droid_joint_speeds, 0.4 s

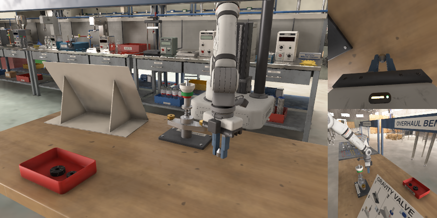R joints -20 36 103 0 41 -140, 567 184 39, 0 0 -100, 33 94 0, 20. Torso joints 505. Base. Camera 1275 421 420, -81 -50 -31, -52 85 -1

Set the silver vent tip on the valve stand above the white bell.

[0.00, -0.09, -0.01, 0.00, 0.11, 0.00, 1.00, 0.000, 0.000, 0.000, 0.000]
